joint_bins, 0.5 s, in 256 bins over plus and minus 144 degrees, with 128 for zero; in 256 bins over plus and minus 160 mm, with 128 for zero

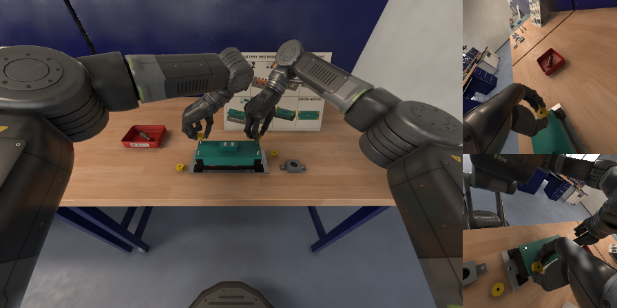R joints 107 17 -85 49 128 -101 -88, 565 -89 101, 0 0 -100, -61 80 0, 17, tips 15 32 124, 24 63 125, 6 64 125, -10 43 56, -22 42 51. L joints 121 6 -107 69 94 -116 143, 561 99 103, 0 0 -100, -1 -100 0, 17, tips 15 -32 124, 24 -64 125, 6 -63 125, -10 -43 56, -22 -42 51. Torso joints 180. Base. Head 0 36. Camera 166 -1 414, 70 0 -71, 0 -100 0

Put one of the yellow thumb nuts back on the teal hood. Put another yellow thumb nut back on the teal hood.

128 125 128 123 127 123 121 5 128 128 128 128 128 128 128 128 128 128 128 128 128 128 128 128 126 124 123 133 128 132 5 128 128 128 128 128 128 128 128 128 128 128 128 128 128 128 128 128 128 128 128 128
